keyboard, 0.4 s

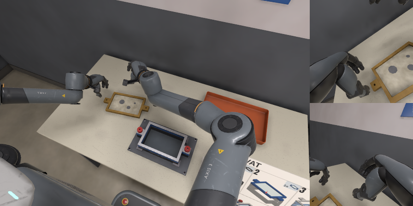R -136 625 578, -44 85 29, -3 -34 94, 47, tips 17 15 124, 26 78 125, 6 78 125, -13 40 67. L -306 736 576, 0 100 0, -25 0 -97, 46, tips 16 -15 123, 26 -78 125, 6 -78 124, -13 -40 67. Base. Camera 1699, -3 83 55, 100 3 0

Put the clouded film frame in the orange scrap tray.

R> d35 f67 s24 k13 e15 l11 L> x1
